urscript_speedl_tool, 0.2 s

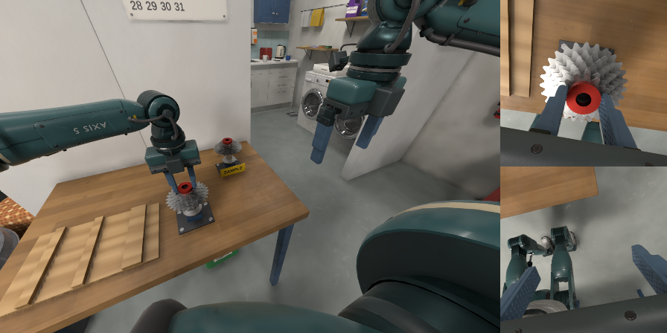R 174 168 271, 0 100 0, 91 0 42, 110. L -180 321 328, 0 100 0, 93 0 37, 38. Base. Camera 467, 0 62 79, 100 0 0

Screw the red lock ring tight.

speedl(in_tool([0.000, 0.000, 0.000, 0.00, 0.00, 0.00]), a=5) # right
rq_move(0) # right
speedl(in_tool([0.002, -0.003, 0.001, 0.00, 0.00, 1.17]), a=5) # left
rq_move(178) # left
set_base([0.000, 0.000, 0.00])
